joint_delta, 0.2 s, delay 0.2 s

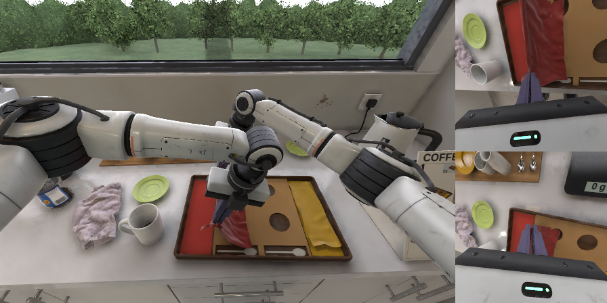R joints 75 9 -66 55 76 -83 45, 606 -6 104, 7 31 -95, -5 -95 -31, 6. L joints 96 -1 -102 87 -89 97 -96, 413 7 105, 7 32 -94, -4 -95 -32, 2. Torso joints 409. Base. Head -3 39. Camera 156 -4 539, 78 -4 -63, -5 -100 0

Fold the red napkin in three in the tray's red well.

R499453511458495527499499 L510544484547495512499498 B500500500
